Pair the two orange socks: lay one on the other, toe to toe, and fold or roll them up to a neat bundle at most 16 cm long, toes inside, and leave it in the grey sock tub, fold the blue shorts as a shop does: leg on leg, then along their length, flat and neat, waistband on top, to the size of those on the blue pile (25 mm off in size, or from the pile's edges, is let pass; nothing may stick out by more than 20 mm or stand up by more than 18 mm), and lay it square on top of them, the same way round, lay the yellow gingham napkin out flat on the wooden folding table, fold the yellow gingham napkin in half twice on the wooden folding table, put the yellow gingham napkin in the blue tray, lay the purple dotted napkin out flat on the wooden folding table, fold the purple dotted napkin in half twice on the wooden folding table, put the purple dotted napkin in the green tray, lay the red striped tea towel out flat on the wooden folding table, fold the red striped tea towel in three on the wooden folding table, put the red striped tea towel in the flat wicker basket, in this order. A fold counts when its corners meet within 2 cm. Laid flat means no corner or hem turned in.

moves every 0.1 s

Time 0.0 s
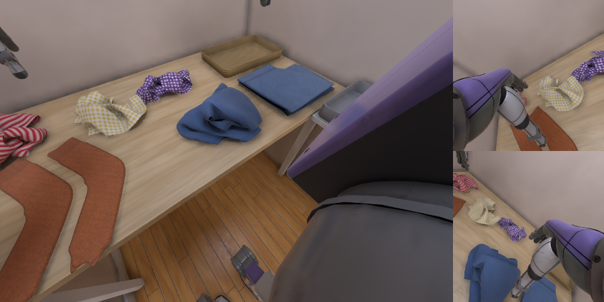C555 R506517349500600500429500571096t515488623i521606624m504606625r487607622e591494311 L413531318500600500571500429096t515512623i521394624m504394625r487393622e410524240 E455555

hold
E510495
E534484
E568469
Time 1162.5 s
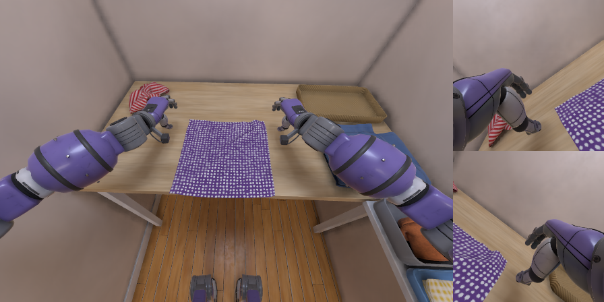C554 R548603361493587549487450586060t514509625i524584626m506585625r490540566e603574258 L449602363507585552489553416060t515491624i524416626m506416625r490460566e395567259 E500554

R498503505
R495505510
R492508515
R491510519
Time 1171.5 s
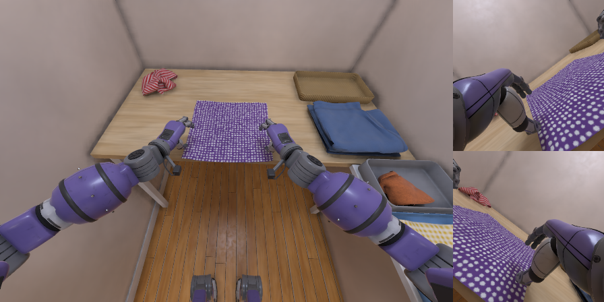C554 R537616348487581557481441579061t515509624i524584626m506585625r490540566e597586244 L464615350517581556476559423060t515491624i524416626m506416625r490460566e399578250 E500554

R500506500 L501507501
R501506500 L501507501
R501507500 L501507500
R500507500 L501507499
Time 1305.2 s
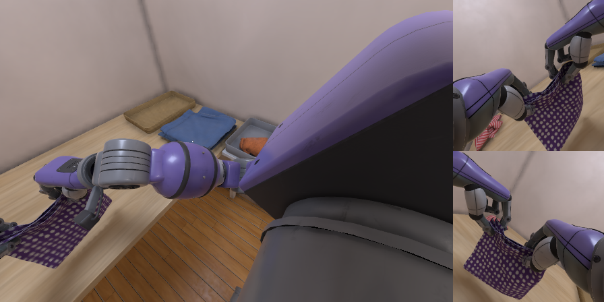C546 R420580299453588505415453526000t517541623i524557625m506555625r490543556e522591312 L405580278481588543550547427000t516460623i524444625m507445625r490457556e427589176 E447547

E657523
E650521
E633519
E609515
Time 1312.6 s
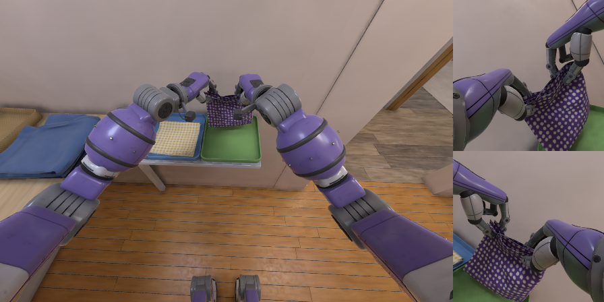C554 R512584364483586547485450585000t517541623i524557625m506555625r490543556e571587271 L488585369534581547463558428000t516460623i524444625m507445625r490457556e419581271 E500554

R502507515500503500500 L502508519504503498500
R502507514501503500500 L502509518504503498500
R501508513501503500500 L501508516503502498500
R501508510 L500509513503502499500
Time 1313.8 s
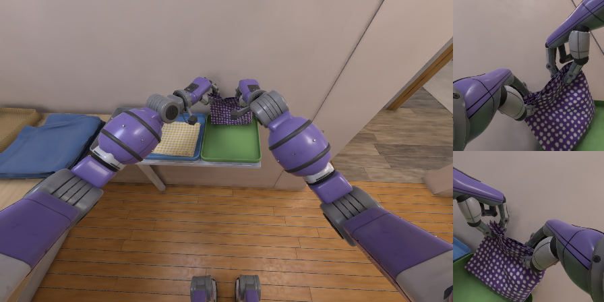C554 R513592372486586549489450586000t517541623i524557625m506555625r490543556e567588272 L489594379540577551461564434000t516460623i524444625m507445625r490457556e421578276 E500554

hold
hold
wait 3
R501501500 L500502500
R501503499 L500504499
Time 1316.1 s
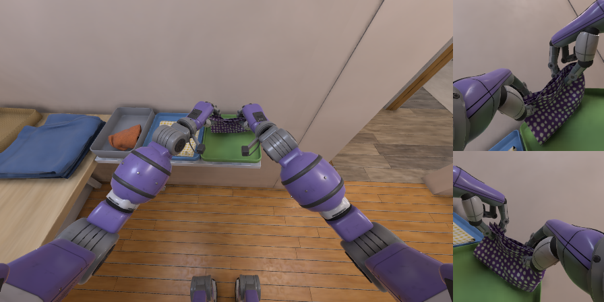C554 R515604358477580556481440578000t517541623i524557625m506555625r490543556e576595254 L490606362534577554469564429000t516460623i524444625m507445625r490457556e429595256 E500554

R501509492500498500500 L500508489498498501500
R501509491 L500507490498499501500
R501509491499498500500 L500508490498499501500
R501509491 L500509490498498501500
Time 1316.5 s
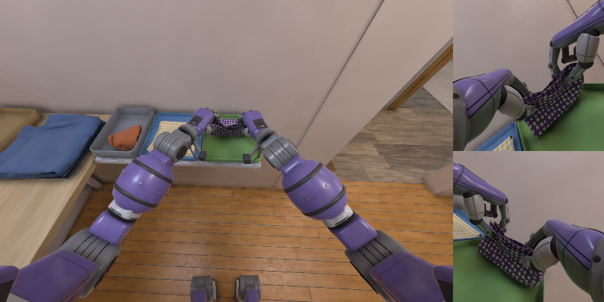C554 R515608354476580555478441577000t517541623i524557625m506555625r490543556e578595251 L490609358532579553470561427000t516460623i524444625m507445625r490457556e431597251 E500554

R501509491499498500500 L500509490498498501500
R501509492499498500500 L500509491497498501500
R501511492498499499500 L500509492497498501500
R501512493497499499500 L500510493497499502500
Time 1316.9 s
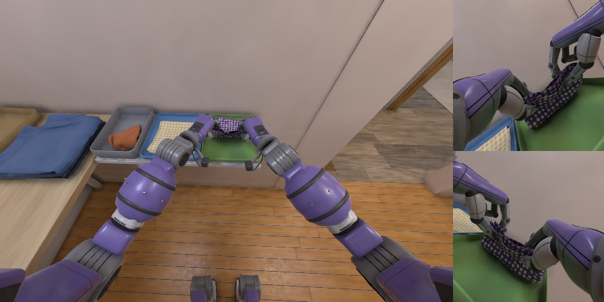C554 R515612351475581553476442578000t517541623i524557625m506555625r490543556e580596248 L490613354529581551471558424000t516460623i524444625m507445625r490457556e433600247 E500554

R501511494496498499500 L500511493496499502500
R501511494496499499500 L501510493496499501500
R501511495496499499500e506496501 L501511494496499501500
R501512495496499499500e507496502 L500511494497499502500
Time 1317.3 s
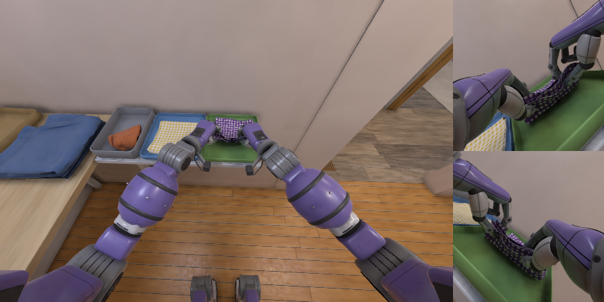C554 R515618348475584548474447581000t517541623i524557625m506555625r490543556e581595248 L490618351527585546471553420000t516460623i524444625m507445625r490457556e435601244 E500554

R501510496497499499500 L500509495497499501500
R501507497498499499500 L500506496498499501500
R500503498 L500503498
hold
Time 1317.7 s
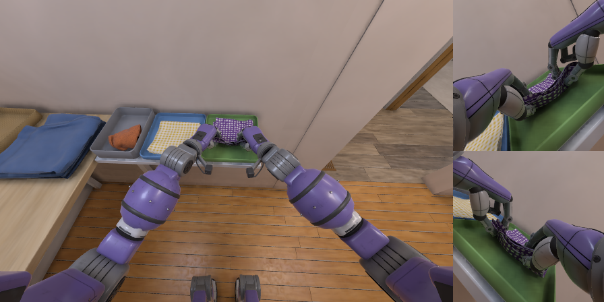C554 R515621347476586545472449582000t517541623i524557625m506555625r490543556e583594248 L490621349525586544471550419000t516460623i524444625m507445625r490457556e436601243 E500554

hold
hold
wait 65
R500500499 L499501498
R499500497501500500500 L498501495501500499500
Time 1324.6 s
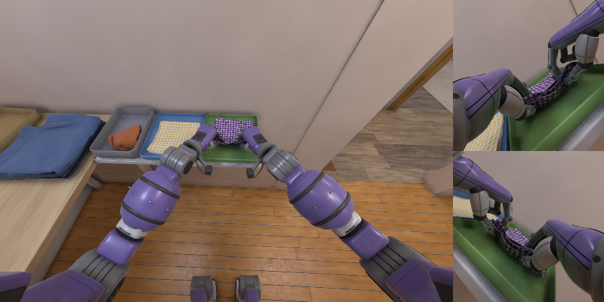C554 R515621346476586545472449582000t517541623i524557625m506555625r490543556e583594248 L490621348525586544471550419000t516460623i524444625m507445625r490457556e436601242 E500554

R499500496502500501500 L498500494502500499500
R499500495503500501500 L498500494503500499500
R499501495503500501500 L498500494
R499501496 L498501494502500500500
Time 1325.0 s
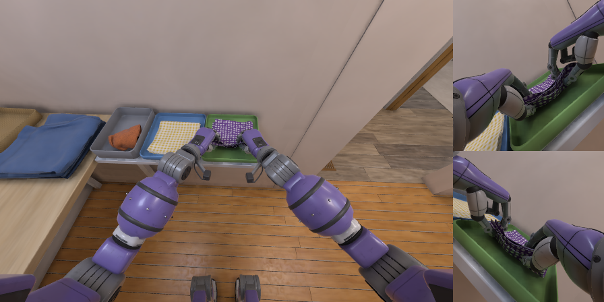C554 R515621344474584548473446580000t517541623i524557625m506555625r490543556e582596244 L490621346526584547472553420000t516460623i524444625m507445625r490457556e435602239 E500554

R499501498501500500500
hold
hold
R501500499493500499500t500512496m499494497 L499500500494500501500
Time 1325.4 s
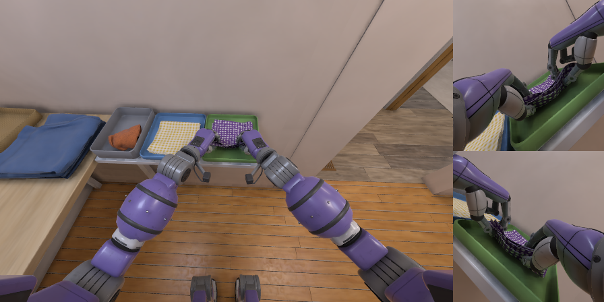C554 R514621344475584548473447580000t517541623i524557625m506555625r490543556e581596244 L489621345526584547472553420000t516460623i524444625m507445625r490457556e435602238 E500554

R501500498487500499500t499503499i499499499m500502499r500499502 L499500499487500502500t500496498i499501499m499500499r500500502
R502500499485500498500t498486502i500513501m500515501r500499505 L499500499484500502500t499513501i500487501m500485501r500502506
R502502499484499497500t498473502i500520501m500521501r500498509 L498501499484500503500t499525501i500481500m500476500r500503507
R502501498484499497500t499474501i500520500m500520501r500498508 L499501498484501503500t499526501i500479500m500479500r500501506
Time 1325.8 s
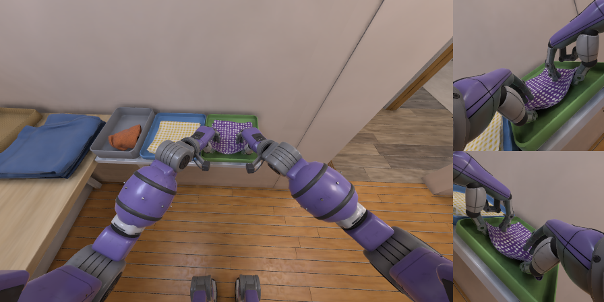C554 R515622343477593528471466589034t515524625i524573626m506573626r490541563e585591252 L489622344523593527470533411034t516476624i524429625m507427625r490460562e434600244 E500554

R502501498484500498500 L500501498484501503500t499515500r500500505
R501502498483500498500t500491500 L500501498484500503500t499509500r500500503
R501501499484499497500t500493500 L500500499484500503500t500507500
R501499499484499497500t500494500 L500499500484500503500t500505500
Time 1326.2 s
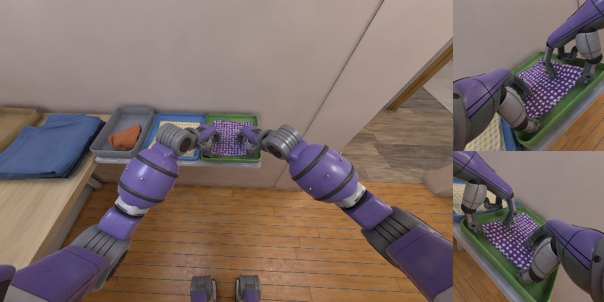C554 R516622341481598505470490595053t515512624i523580625m506580626r490540566e585587261 L488622342519598504469510405053t515488624i523420625m506420625r490460566e435598254 E500554

R501498500484500497500t500499500 L499498500484500503500t500501500
R501497500484500497500t500502500 L499498500485500503500t500498500
R500497500484500497500 L500498500485500503500
R501498500485500497500 L500498500485500503500
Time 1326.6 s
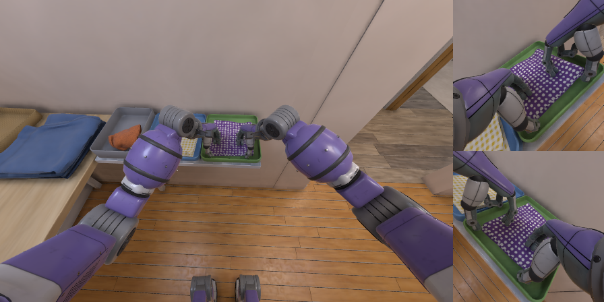C554 R516621340486597482470513594052t515513624i523580625m506580626r490540566e582583270 L488622341515597482469487406053t515487624i523420625m506420625r490460566e438593264 E500554

R501498500486500498500 L499498500486500503500
R501499500491500498500 L500499500491500502500
L500500500496500501500
hold
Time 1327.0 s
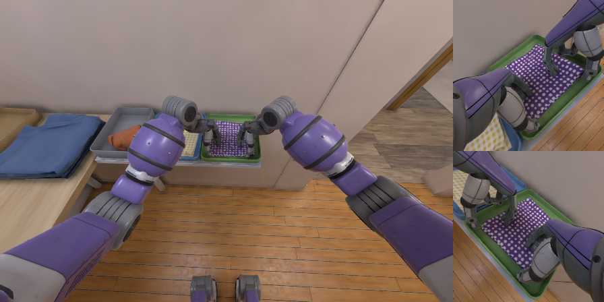C554 R517621339488595471470524592052t515513624i523580625m506580625r490540566e579581275 L488621341512595471469476408052t515487624i523420625m507420625r490460566e440590270 E500554

R500500500 Lm500499501
hold
Rm500501500
R500498500 L500498500
R500493500 L500494500
R500489500 L500490500m499499500
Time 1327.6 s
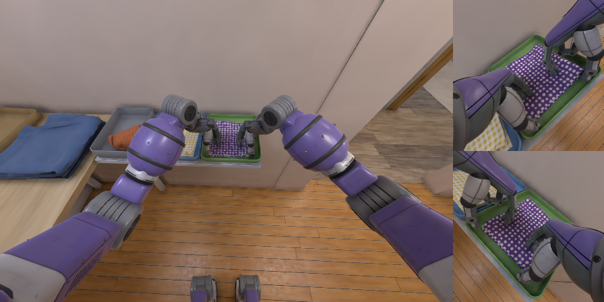C554 R517620339488595472470524592053t515513624i523580625m506581625r490540566e579581275 L488620341512595471469476408053t515487624i523420625m507419626r490460566e440590270 E500554

R500488500 L500488500m499500500
R500490501 L500490500
hold
Lm501500499
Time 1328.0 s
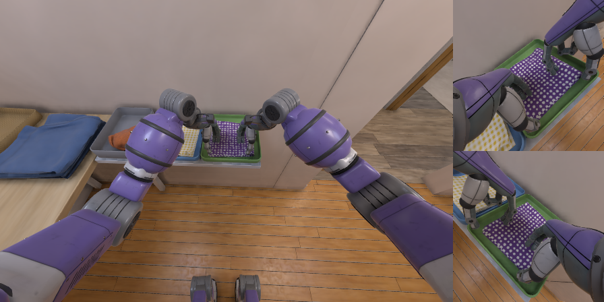C554 R517616340488595472470524593053t515513624i523580625m506581625r490540566e579579276 L488616341512595471469476408053t515487624i523420625m506419626r490460566e440589271 E500554

hold
hold
R501495498503501501500 L499494498503500500500
R502489495506501501500 L497488496507499499500
R503482492510501501500 L496482492511499499500
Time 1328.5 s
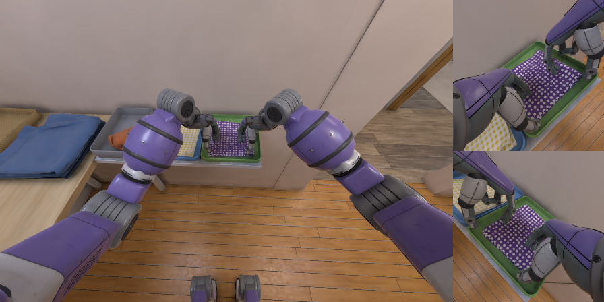C554 R517614339487596476471520594053t515513624i523580625m506581625r490540566e581580274 L487614340513596476470480407053t515487624i523420625m507419625r490460566e438590269 E500554

R504477490514501501500e519498487 L496477490513499498500
R504475489515501501500 L495475490514499498500
R504476490514501501500 L496476490514499499500
R504481492512501501500 L496481492512499499500
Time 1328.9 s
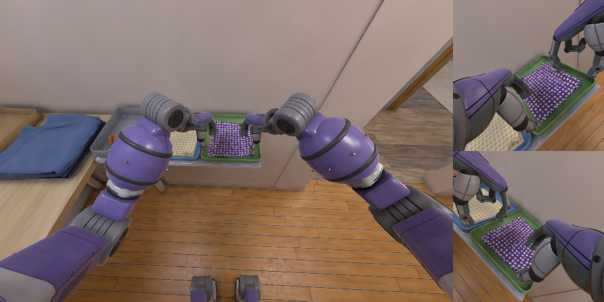C554 R519604335485599497473499596053t515513624i523580625m506581625r490540566e589580268 L485604337515599497471501404053t515487624i523420625m507419625r490460566e433593262 E500554

R503486494508501501500 L497487494508499499500
R502493497504500500500
L500498500501500500500
hold
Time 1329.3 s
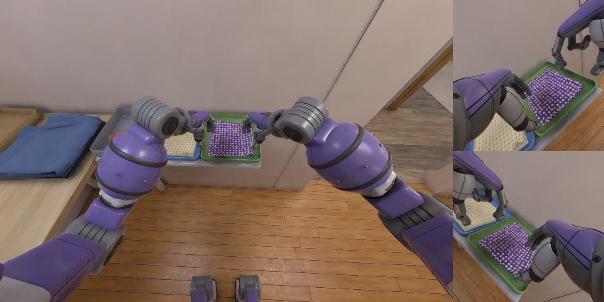C554 R520600334484599505473491596053t515513624i523580625m506581625r490540566e591580266 L485600336516599504472508404053t515487624i523420625m507419625r490460566e432594260 E500554

hold
R500498502502500500500 L497496499503499500500t500503500i500497500m500497500
R501495505505501500500t500505500i500498500m500498500r500500499 L494492499507497501500t500504500i500496500e492501494
R503492509508502499500t500501500i500499500r500501500 L490488499510495501500
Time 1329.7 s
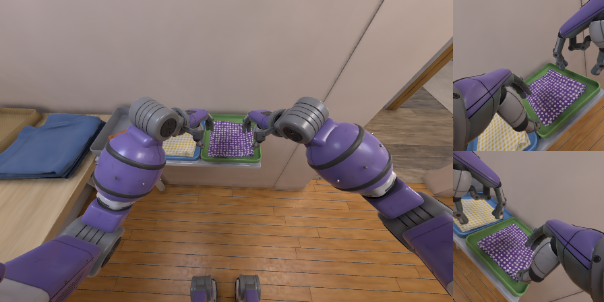C554 R520599335484598508473488596051t515514624i523580625m506580625r490540566e591580266 L483598336515598509474513404057t515489624i523417625m507417625r490460566e430594258 E500554

R504490512511502498500t500504500i500498500m500498500 L488486498512494501500
R504490513512502498500t500499500i501500500m500500499r500500501 L487484498514494502500
R503490512512502499500m500501500 L486484498514494502500
R503490512512502499500i500501500m500501500 L486484499514494502500
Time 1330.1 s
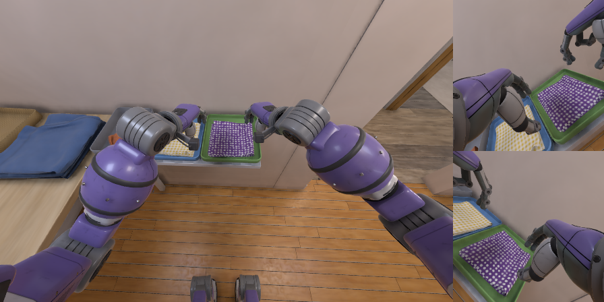C554 R521594341487596525476473593049t515515624i524579625m506579625r490540566e592580265 L478591336511595529482531407060t515491624i523416625m507416625r490460566e427596252 E500554

R503490512512501498500 L487485499514494501500
R502492510510501498500 L490488499511495501500
R502495507507501499500 L493491499508496501500
R501498503
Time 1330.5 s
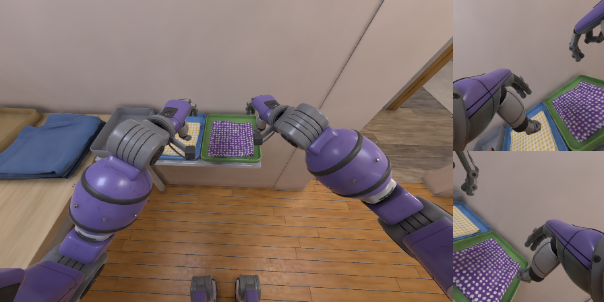C554 R523591346490592538477460589050t515515624i524580625m506580625r490540566e591581264 L473586336507589545488546412060t515491624i523416625m507416625r490460566e425597246 E500554

L499499500
hold
hold
B500500501
B501501505
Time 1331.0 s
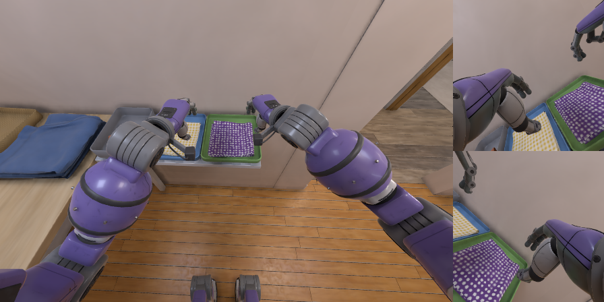C554 R523590346490591539477459588050t515515624i524580625m506580625r490540566e591581263 L473585336506588546488547412060t515491624i523416625m507416625r490460566e425597246 E500554

B503503511
B505504517
R499500501 B506505523
B508506528
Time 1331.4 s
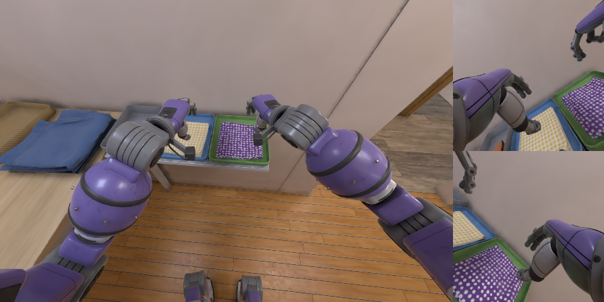C554 R523590346490591539477460588050t515515624i524580625m506580625r490540566e592581262 L473585336506588546488547412060t515491624i523416625m507416625r490460566e426597246 E500554

B509508534
B510509540
B511510544
B513511549
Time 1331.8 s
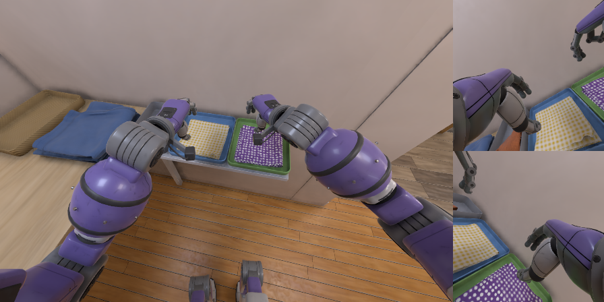C554 R523590346490591539477459588050t515515624i524580625m506580625r490540566e593581261 L473585336506588546488547412060t515491624i523416625m507416625r490460566e426597247 E500554

B514513555
B515514558
B516515562
B517516566
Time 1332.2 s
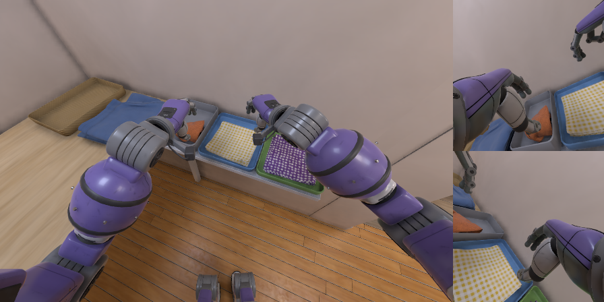C554 R523590346490591539477460588050t515515624i524580625m506580625r490540566e593581261 L473585336507588546488547412060t515491624i523416625m507416625r490460566e427597247 E500554

B517517570
B519518575
B519518577
B520518578
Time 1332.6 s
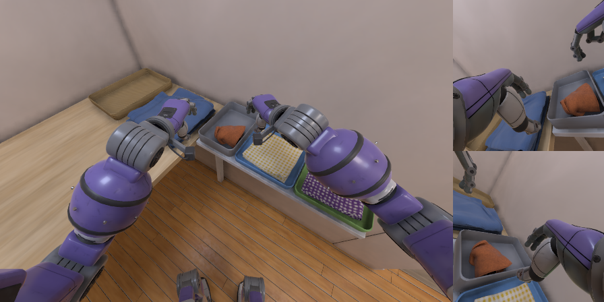C554 R523590346490592539477460589050t515515624i524580625m506580625r490540566e594581260 L473585336507588546488547412060t515491624i523416625m507416625r490460566e427597247 E500554

B520519581
B521520583
B521521586
B522521587
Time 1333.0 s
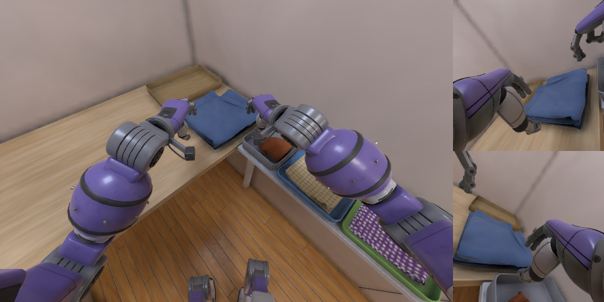C554 R523590346490592539477460589050t515515624i524580625m506580625r490540566e594581259 L473585336507588546488547412060t515491624i523416625m507416625r490460566e427597247 E500554

B522521586
B522521587
B521521587
B521521587
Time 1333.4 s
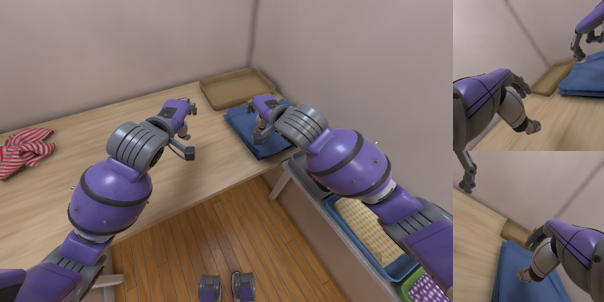C554 R523590346490591539477460589050t515515624i524580625m506580625r490540566e594581259 L473585336507588546488547412060t515491624i523416625m507416625r490460566e427597247 E500554

B521521587
B521520583
B521519581
B520519581
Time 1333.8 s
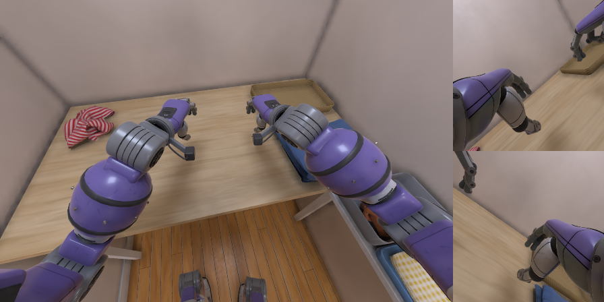C554 R523590346490591539477460589050t515515624i524580625m506580625r490540566e594581260 L473585336507588546488547412060t515491624i523416625m507416625r490460566e427597247 E500554

B519519578
B519518574
B519517572
B517516568
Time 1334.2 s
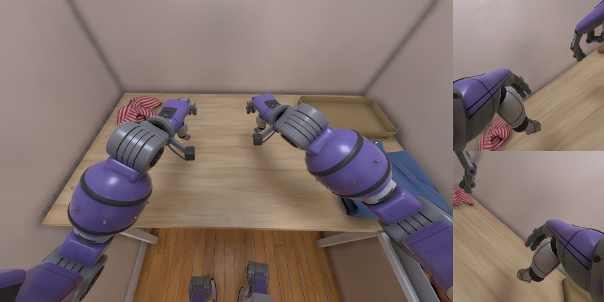C554 R523590346490592539477460589050t515515624i524580625m506580625r490540566e593581260 L473585336507588546488547412060t515491624i523416625m507416625r490460566e427597247 E500554

B516515565
B515514560
B514513556
B514512552
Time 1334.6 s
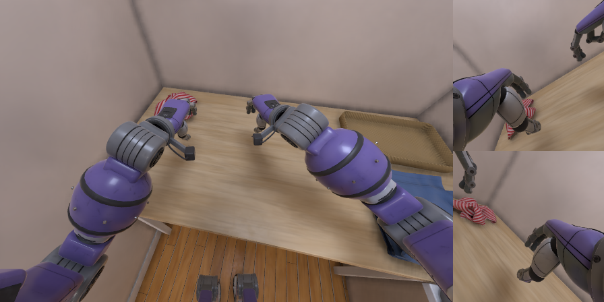C554 R523590346490591539477460589050t515515624i524580625m506580625r490540566e593581261 L473585336507588546488547412060t515491624i523416625m507416625r490460566e427597247 E500554

B513511547
B511510541
B509508536
B508507531
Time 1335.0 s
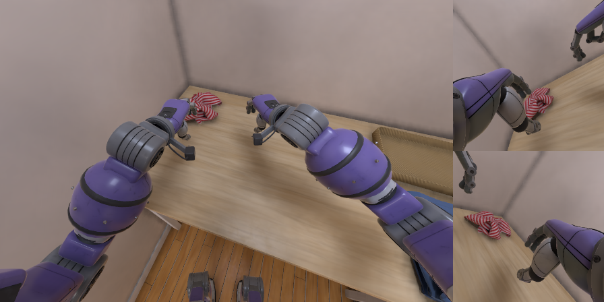C554 R523590346490591539477460589050t515515624i524580625m506580625r490540566e592581262 L473585336507588546488547412060t515491624i523416625m507416625r490460566e426597247 E500554

B506506525
B505504519
B504503513
B502502508
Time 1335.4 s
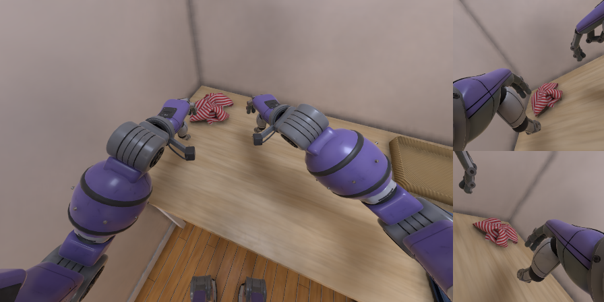C554 R523590346490591539477460588050t515515624i524580625m506580625r490540566e592581263 L473585336507588546488547412060t515491624i523416625m507416625r490460566e425597246 E500554

hold
hold
hold
hold
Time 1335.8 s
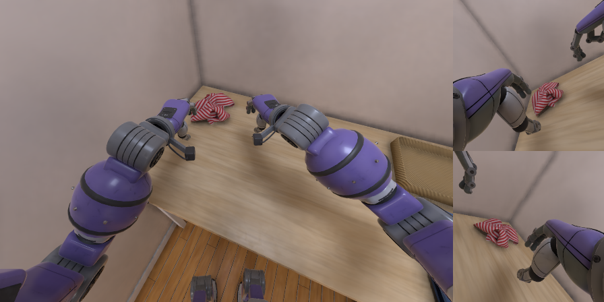C554 R523590346490591539477459588050t515515624i524580625m506580625r490540566e591581264 L473585336506588546488547412060t515491624i523416625m507416625r490460566e425597246 E500554

hold
hold
hold
R499502501 L501504505t500494500i500505500m500504500
R498503502 L501510511500501500500t500489500i500510500m500510500
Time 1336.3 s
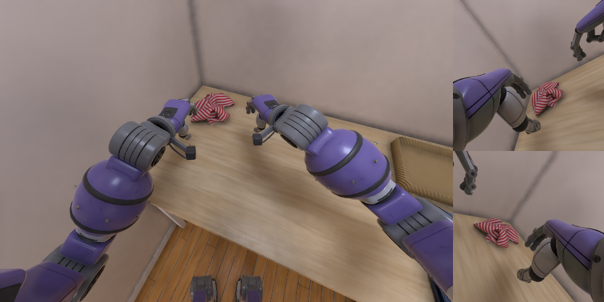C554 R522591346490591539477460588050t515515624i524580625m506580625r490540566e591581264 L473587337506588546488547412054t515487624i523419625m507419625r490460566e425597246 E500554

R497505503 L503515517501502500500t500496500i500501500m500501500
R496507504501500500500 L504519521501503500500t501486498i500506499m500505499r500500498
R496508505 L504520522501503500500t500498500i500504500m500504500r500499500
R496508505501501500500 L504521522501503500500t500498501m500504501r500500501
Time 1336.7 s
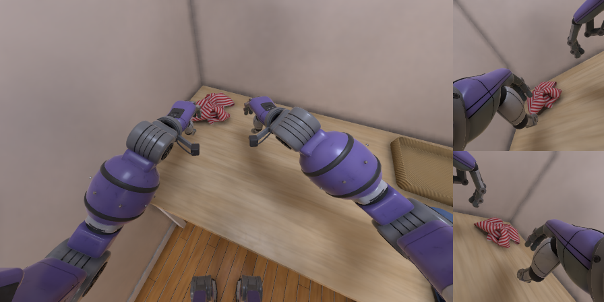C554 R521594348490591540477459588050t515515624i524580625m506580625r490540566e589583264 L475595346508588547485547413038t515478624i523426625m507426625r490459566e426597248 E500554

R496507505 L504521523501503500500t500501501i500503501m500503501r500500501
R496508504 L504520523501503500500t501488498i500505499m500504499r500500499
R496508505 L504521522500503499500t500499500i500502500m500502500r500500499
R495510505501501500500 L504520523501502499500r500501500
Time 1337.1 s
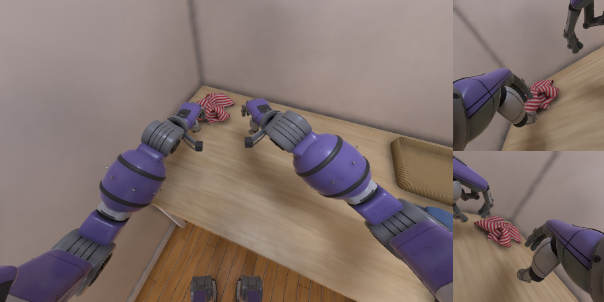C554 R519597350490591541478458588050t515515624i524580625m506580625r490540566e587584264 L476604356511588547481548414031t516474624i523429625m507429625r490460565e428596252 E500554

R494511506 L503519524501502500500r500500501
R493513506501501501500 L503518524501502500500
R491514506502501501500 L503518525
R490515506502501500500 L503518524501501500500
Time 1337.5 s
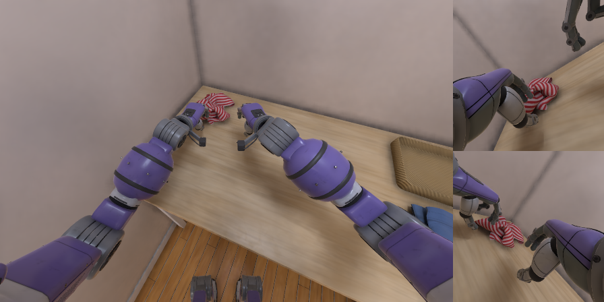C554 R516603353490590543479456588050t515515624i524580625m506580625r490540566e582587263 L478612367512587547479549415035t515478625i523428625m507428625r490460566e431595258 E500554

R491514506501501500500 L502517524501502500500
R491514506501501500500 L503518524
R492511506501501500500 L503515520
R494508504501501500500 L502511514501501500500
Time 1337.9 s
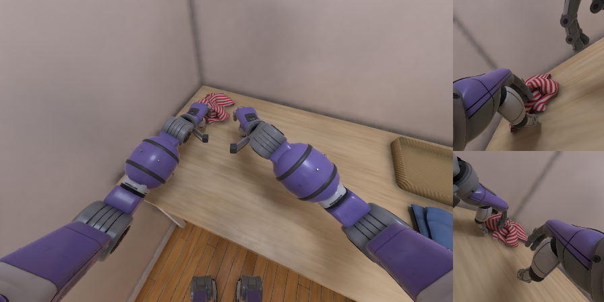C554 R512608356491589544481455587050t515515624i524580625m506580625r490540566e577590263 L479619376512587548478549416035t515478625i523428625m507428625r490460566e435592265 E500554

R497504502 L501505507
hold
hold
hold
hold
